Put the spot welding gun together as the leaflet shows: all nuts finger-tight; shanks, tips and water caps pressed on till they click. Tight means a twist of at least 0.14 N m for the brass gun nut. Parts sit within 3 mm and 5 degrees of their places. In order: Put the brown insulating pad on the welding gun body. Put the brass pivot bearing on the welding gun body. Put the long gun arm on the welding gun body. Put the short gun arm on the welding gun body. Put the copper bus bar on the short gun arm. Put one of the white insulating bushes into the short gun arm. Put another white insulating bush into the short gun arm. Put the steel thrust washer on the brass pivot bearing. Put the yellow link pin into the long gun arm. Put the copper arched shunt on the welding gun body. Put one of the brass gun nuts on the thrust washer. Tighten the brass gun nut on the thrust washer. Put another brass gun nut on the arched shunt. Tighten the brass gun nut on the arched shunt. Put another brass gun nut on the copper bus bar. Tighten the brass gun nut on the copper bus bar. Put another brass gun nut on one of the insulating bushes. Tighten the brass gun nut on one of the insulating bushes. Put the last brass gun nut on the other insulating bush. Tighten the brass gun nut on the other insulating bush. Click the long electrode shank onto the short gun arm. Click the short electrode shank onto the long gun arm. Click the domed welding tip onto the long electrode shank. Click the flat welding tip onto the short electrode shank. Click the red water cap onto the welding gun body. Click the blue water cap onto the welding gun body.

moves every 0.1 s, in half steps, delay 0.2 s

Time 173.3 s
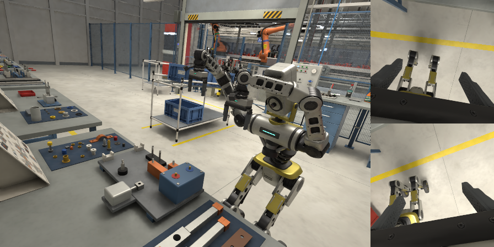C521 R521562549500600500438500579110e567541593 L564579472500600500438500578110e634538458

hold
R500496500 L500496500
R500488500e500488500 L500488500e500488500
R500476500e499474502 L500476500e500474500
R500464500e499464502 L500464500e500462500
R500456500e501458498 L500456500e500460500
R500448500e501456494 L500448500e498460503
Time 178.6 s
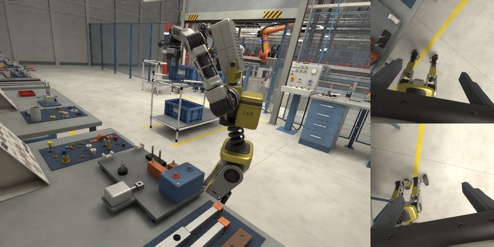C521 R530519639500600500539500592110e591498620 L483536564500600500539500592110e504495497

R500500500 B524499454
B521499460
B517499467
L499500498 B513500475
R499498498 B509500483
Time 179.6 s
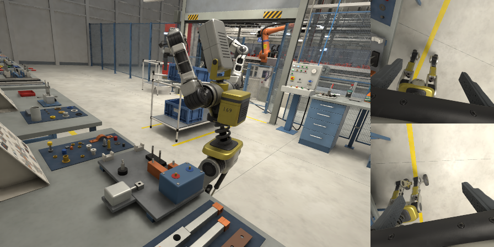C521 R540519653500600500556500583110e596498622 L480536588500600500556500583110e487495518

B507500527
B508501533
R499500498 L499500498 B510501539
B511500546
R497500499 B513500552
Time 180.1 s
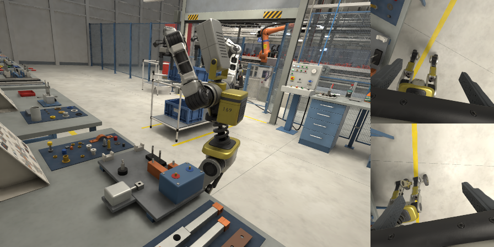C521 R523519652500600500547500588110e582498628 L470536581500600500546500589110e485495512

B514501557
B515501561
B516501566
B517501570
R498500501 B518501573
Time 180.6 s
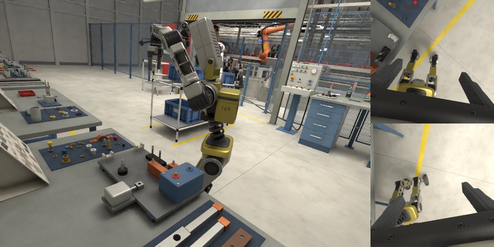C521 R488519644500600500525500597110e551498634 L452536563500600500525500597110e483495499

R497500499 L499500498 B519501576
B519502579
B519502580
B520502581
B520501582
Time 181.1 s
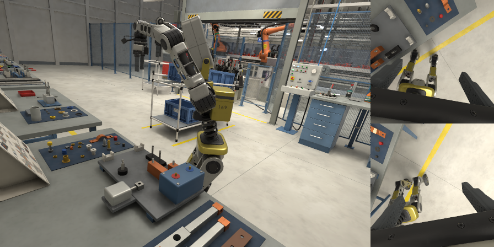C521 R446519622500600500496500600110e509498631 L436536534500600500495500600110e484495482

B520501582
B519501581
B519502579
B519502577
B518501575
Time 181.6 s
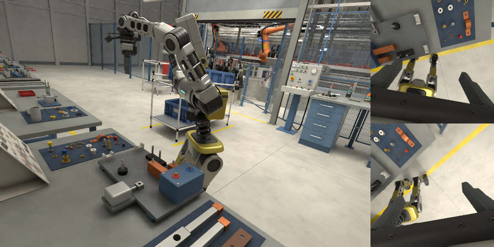C521 R411519587500600500465500594110e469498615 L430536501500600500465500594110e491495466

B517501572
B517501568
B516501564
R500500500 B514501560
B513501555
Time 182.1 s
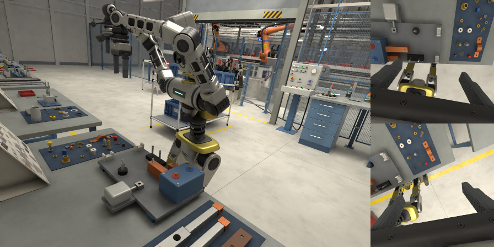C521 R391519549500600500441500580110e439498592 L432536471500600500441500580110e501495454

B512500549
B511500543
L499500502 B509500536
R500500503 B507500530
B505500524
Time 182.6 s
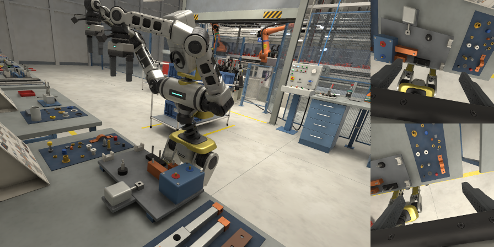C521 R384519521500600500427500568110e423498572 L439536452500600500427500568110e510495448

B504500517
R500500503 L499500501 B503500509
hold
hold
hold
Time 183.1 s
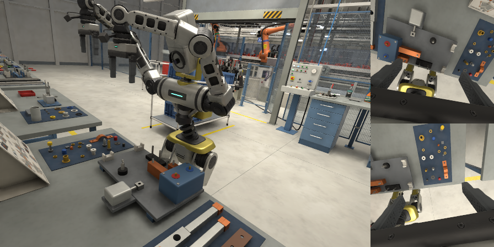C521 R383519513500600500423500564110e419498566 L441536446500600500423500564110e512495447

hold
hold
E500504
E498524
E496555
E493584
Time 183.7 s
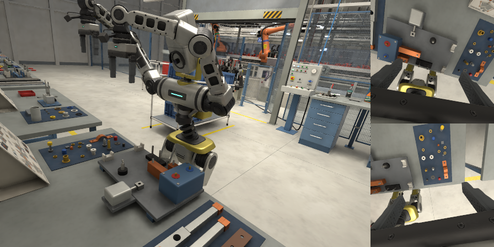C521 R383519513500600500423500564110e419498566 L441536447500600500423500564110e512495447

E492599
E492593
E495568
hold
hold
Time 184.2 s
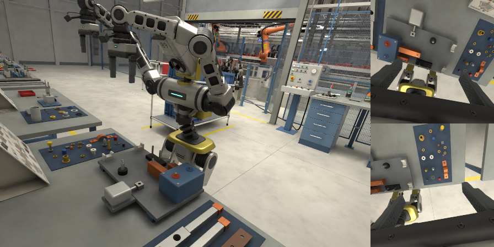C521 R383519513500600500423500564110e419498566 L441536446500600500423500564110e512495447

hold
hold
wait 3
R499500502
R496500507498504499500
R491502516496512499500
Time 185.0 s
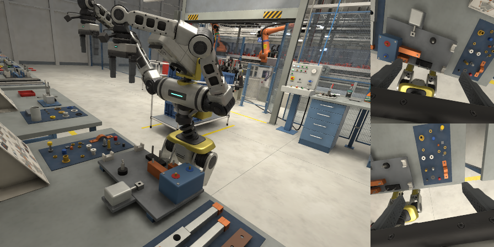C521 R383519513500600500423500564110e419498566 L441536446500600500423500564110e512495447

R487504528493518499500
R482508537490526497500
R478512544487532494500
R474518552485538493500
R473524556484542491500
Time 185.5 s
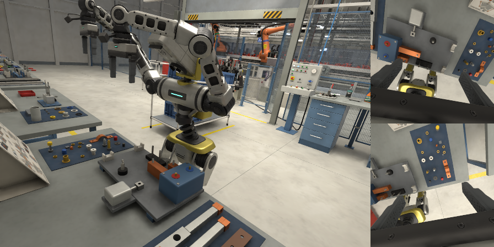C521 R378521523502599490441510580110e418502574 L441536446500600500423500564110e512495447

R473532556482544487500
R473544553480548483500
R472554547480550477500
R473562535479548472500
R476570519481546470500
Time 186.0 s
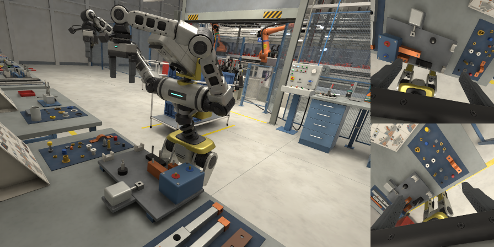C521 R371533538509594468486533593110e415517590 L441536447500600500423500564110e512495447

R480576501483542467500
R486576483484538463500e470588511
R491576461487536460500e461592496
R495574438493530459500e457590479
R498574419497526461500e455580464
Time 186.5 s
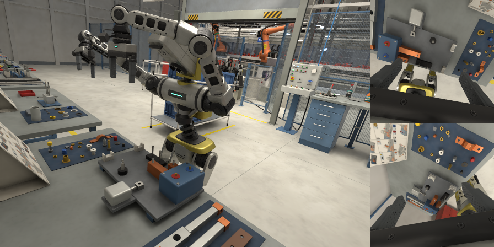C521 R367552535523583450530543585110e408542595 L441536447500600500423500564110e512495447

R501578403506522463500e452576448
R502584391516520469500e451568431
R500592389524518478500e458546427
R498598398529516491500e463536423
R495604411534514500500e472532426
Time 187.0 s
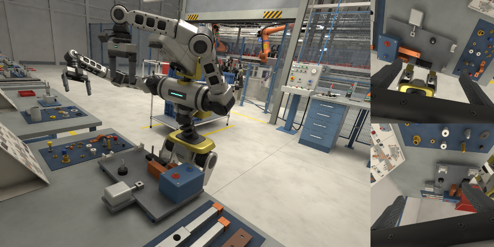C521 R366575507537578451558521578110e395561579 L441536446500600500423500564110e512495447

R494604424536510507500e478522428
R494598437535508514500e481514431
R494588445533506520500e487510439
R492576454529504522500e490508441
R491562461524502524500e492502445
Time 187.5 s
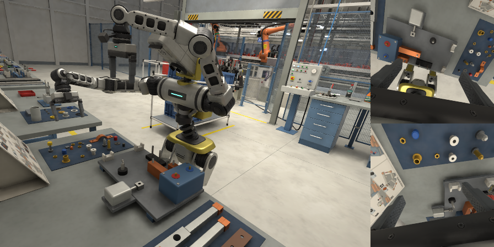C521 R365602486527593476565501576110e389567558 L441536446500600500423500564110e512495447

R493552465522500524500e495498454
R493540468519498521500e498498459
R494530474514498520500e499498465
R493520481511498518500e499498470
R496514486508498512500e500498479
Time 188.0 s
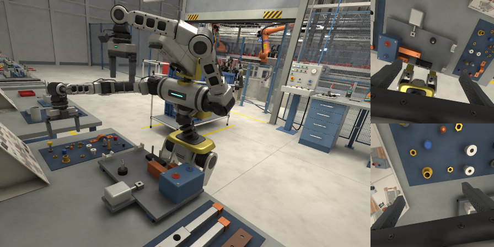C521 R363616476505600497565499576110e388567545 L441536446500600500423500564110e512495447

R497510492503500508500
R498504496
hold
R500500500
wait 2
R500522500502500501460 L519518487500486500460
R500546500502500501460 L541538474500468500460
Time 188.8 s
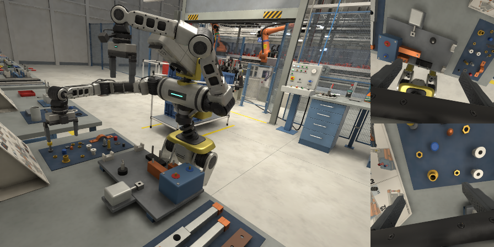C521 R363618475500600500564500576110e388567542 L441536446500600500423500564110e512495447

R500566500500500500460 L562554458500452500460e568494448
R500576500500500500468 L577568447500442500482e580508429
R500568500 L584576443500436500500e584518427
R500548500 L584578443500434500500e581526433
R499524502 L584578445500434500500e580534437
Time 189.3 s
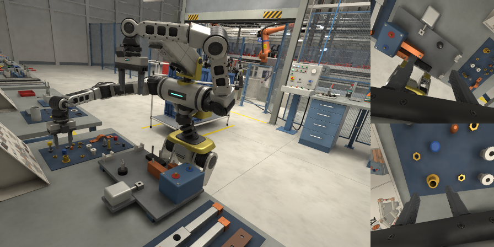C521 R363635475500600501564500576042e389573541 L459552434500600500403500522062e531495432

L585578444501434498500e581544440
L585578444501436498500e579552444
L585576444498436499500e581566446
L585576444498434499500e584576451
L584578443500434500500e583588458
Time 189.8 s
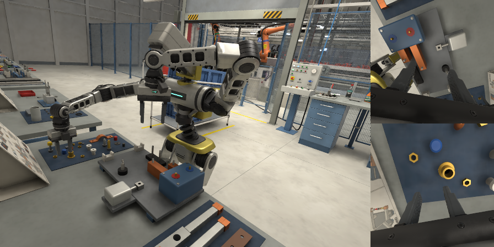C521 R362638475500600500564500576042e389574541 L482574419500600500408500461062e554509415

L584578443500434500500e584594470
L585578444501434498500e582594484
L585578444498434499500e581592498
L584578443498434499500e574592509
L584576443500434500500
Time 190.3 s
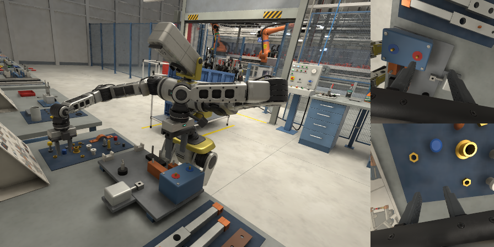C521 R362638475500600500564500576042e389574541 L503594404500600501444500417062e577535409

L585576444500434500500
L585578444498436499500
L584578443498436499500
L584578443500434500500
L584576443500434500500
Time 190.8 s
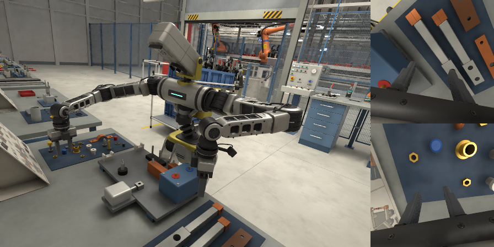C521 R362638475500600500564500576042e389574541 L529618387500600500511500401062e594552416

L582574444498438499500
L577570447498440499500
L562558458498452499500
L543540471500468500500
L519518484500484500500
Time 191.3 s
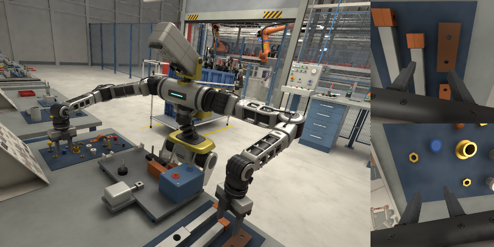C521 R362638475500600500564500576042e389574541 L549636373500600500561500421062e598556420

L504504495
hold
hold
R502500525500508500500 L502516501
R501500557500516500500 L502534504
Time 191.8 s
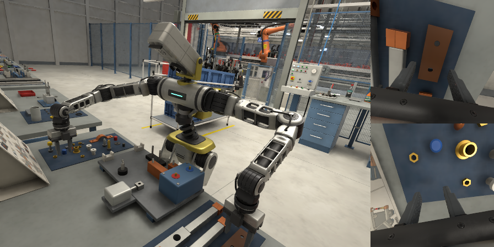C521 R362638475500600500565500576042e389574541 L553640370500600501569500428062e598556419

R502500584500524500500 L502536504
R504500596500530500500 L502530501499500502460
R505500583498526499500 L502518501499500502460
R503500561500518497500 L500506500500500500460
R501500530 L500504500500500500490
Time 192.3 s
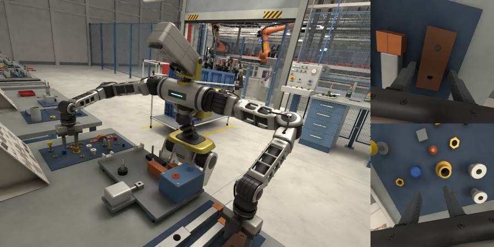C521 R363638494499600500578500562042e390571562 L554647371500600500569500428047e596556417

R499500507500502500500 L500504500500500500490
R500500500 L500504500500500500490
hold
hold
hold
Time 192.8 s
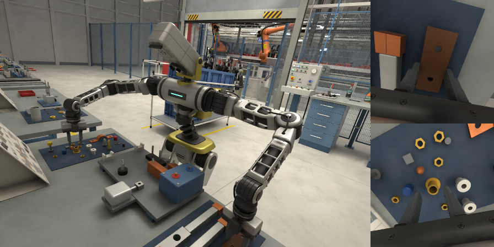C521 R364638500500600500582500557042e391570565 L554647371500600500569500427047e596556417

R500518500 L497476503
R502536501 L494448510500504500500
R502540501 L478434529500512500500
R500534500500500500460 L460434550500522500500
R500522500500500500460 L443434567500530500500
R500508500500500500477 L431436580501536498500
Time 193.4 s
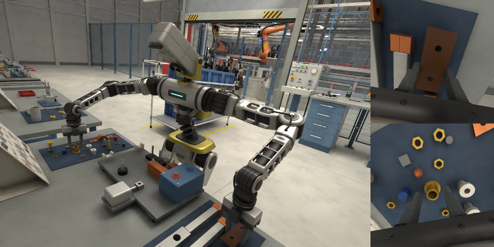C521 R364645500500600500582500557036e391572564 L550636376500600500564500423047e601557422

L424436588501538498500
L423436589503538500500
L426436589503538500500
L426436589503538500500
L423438589502538501500
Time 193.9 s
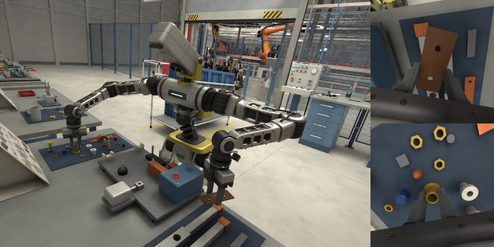C521 R364645500500600500582500557022e391572564 L529616401500600499530499405047e598555420

L422442591502538501500
L416458594501540498500
L412478596501542498500
L409504596503542500500
L411524597503540500500
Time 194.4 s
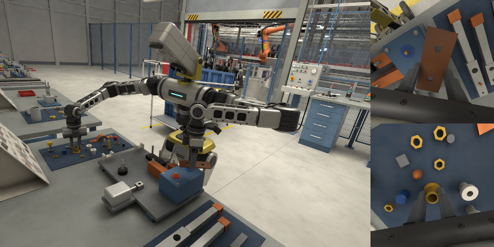C521 R364645500500600500582500557022e391572564 L510604424501600499497499400047e576544406

L415532601503540500500e339484475
L422534607504542501500e338492495
L429536610503542503500
L433536614502540501500
L436536614502540501500
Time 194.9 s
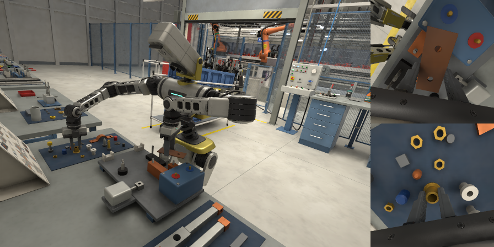C521 R364645500500600500582500557022e391572564 L486611454500600499455499411047e532541402

L441534608503538500500
L453526586503530500500
L465518562502522501500
L481510534
hold
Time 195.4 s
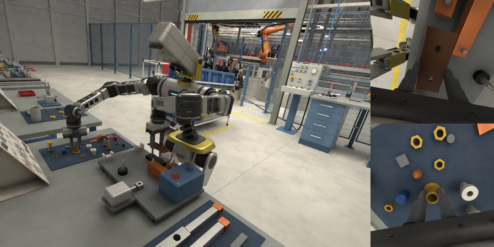C521 R364645500500600500582500557022e391572564 L474619478500600499431500428047e500547415

L499502502
hold
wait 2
L497500500
hold
L498502499
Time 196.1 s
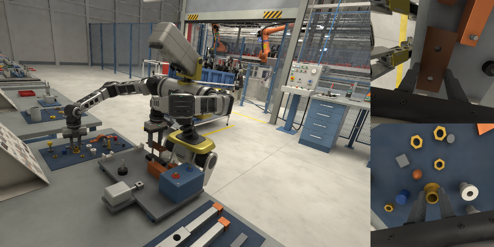C521 R364645500500600500582500557022e391572564 L472619481500600500429500429047e499547416

L498502499
hold
hold
R503480497 L500508500
R508452494 L500516503
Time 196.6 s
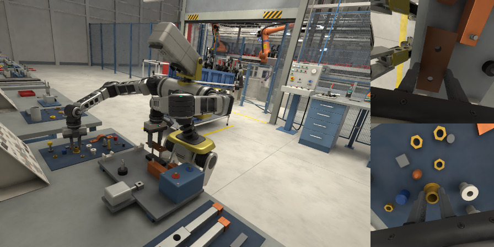C521 R364645500500600500582500558022e391572564 L472620481500600500429500429047e499547416

R527436481 L502520501
R551438468 L502522501e496506502
R573444452 L500528500
R589448442 L500530500
R596450437 L500528500
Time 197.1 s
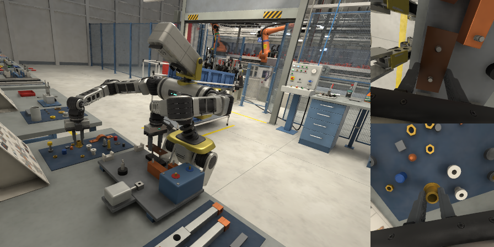C521 R374631493500600500582500557022e390569563 L472626481500600500429500429047e498550417

R596450437 L500528500
R596450437 L500530500
R596450437 L500530500
R597454436e500494411 L500526500
R600464436 L500522500
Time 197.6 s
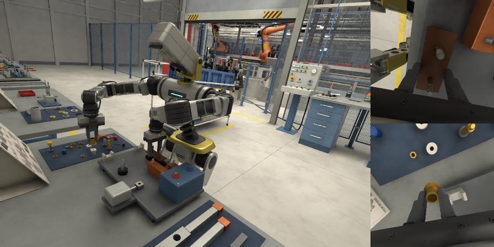C521 R401616475500600500582500557022e388570545 L472634481500600500429500430047e497555418

R603480436 L500512500
R603496433e523494396
R599514434e531492400 L500502500
R592528439e537502411
R570530455e535514435
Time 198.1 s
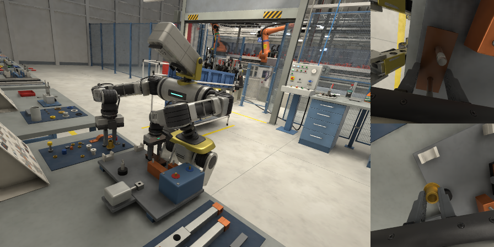C521 R429613456500600501582500557022e393569518 L472637481500600500429500429047e496557418

R547526469
R523516486
R507504495500500500500
R500500500
hold
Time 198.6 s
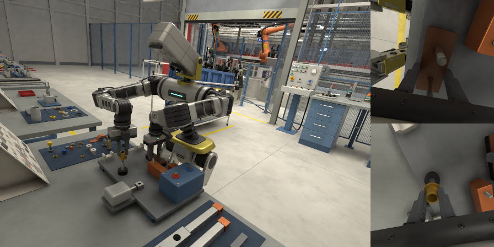C521 R441618449500600500582500557022e399572507 L472637481500600500429500429047e496557418

L500500500
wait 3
R500508500 L500500500500500500513
R500516500 L500496500
R500520500 L500476500501502498500
R500522500 L501454496501502498494
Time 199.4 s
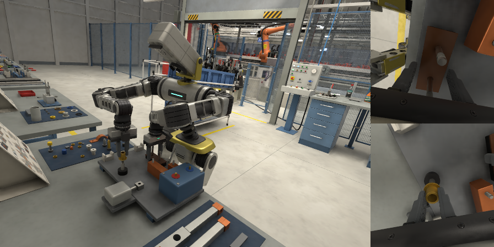C521 R441620449500600500582500557022e399573507 L472636481500600500429500429060e496556418

R500528500 L505438488500506500500
R500532500 L508426478500510500500
R500532500 L515416458500518500500
R500530500 L525414434500528500500
R500528500 L533434412500538500500
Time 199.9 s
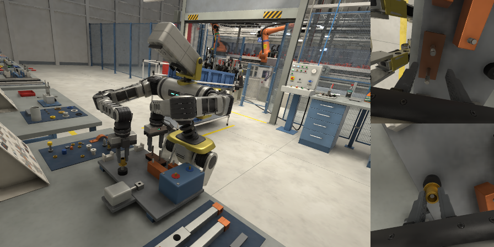C521 R441628449500600500582500557022e400576508 L474618476500600500423500436054e505545412

R500524500 L540462395500544500500
R500514500 L542484386498548499500
L544496382498550499500
L544502382498552499500e628514486
L545502380498552499500e616514500
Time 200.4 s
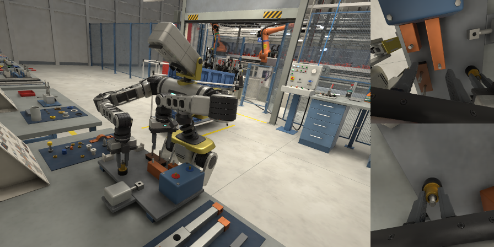C521 R441633449500600500582500557022e400578509 L484608447499600500404500473054e539543400

L544502382498550499500e607516508
L544502382498550499500e595518513
L545502380498552499500e578518517
L544506382498552499500e559514517
L544518385498550499500e545514515
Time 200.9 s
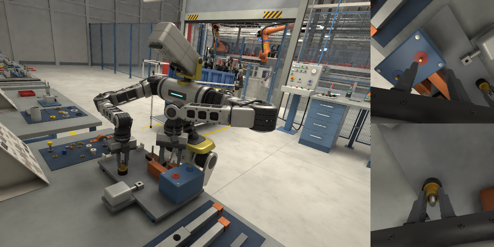C521 R441633449500600500582500557022e400578509 L497608414500600500402500522054e568547402

L541532388498548499500
L539554396500544500500
L534576408498538499500
L526594427498530499500
L519600445497524500500
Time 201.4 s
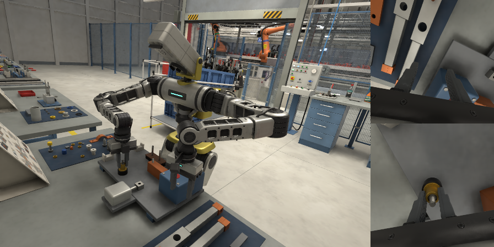C521 R441633449500600500582500557022e400578509 L508620385500600501420500561054e576552405

L513584464497516500500
L507560477498510499500
L501532490
L500512497499502502500
hold
